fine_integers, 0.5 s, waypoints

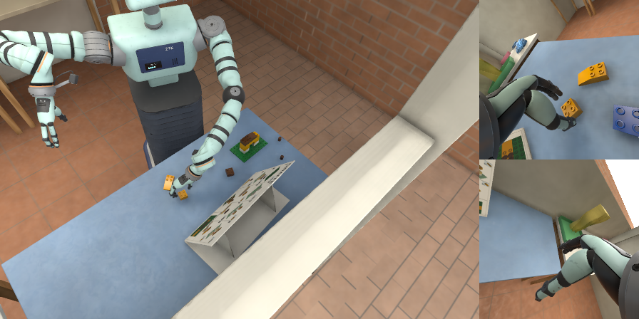R 449 -380 404, 0 0 -100, 94 -34 0, 81, tips 13 -10 103, 18 89 104, 3 89 105. L 570 -72 43, 0 0 -100, -13 99 0, 48, tips 13 -9 104, 17 -70 106, 4 -69 105. Camera 1169 -124 1156, -50 24 -83, 36 93 6
44876,-38032,40423,-25733,-17972,-29,8060,1266,-1027,10333,1782,8898,10428,340,8947,10526,56998,-7240,4324,-2032,31347,58,4803,1324,-916,10403,1727,-7012,10557,381,-6945,10499

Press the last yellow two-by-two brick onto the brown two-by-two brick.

44880,-38018,40426,-25731,-17972,-31,8060,1259,-1023,10334,1784,8896,10429,337,8944,10527,56960,-7344,2274,-2181,31357,76,4798,1318,-915,10399,1723,-6978,10470,381,-6936,10498
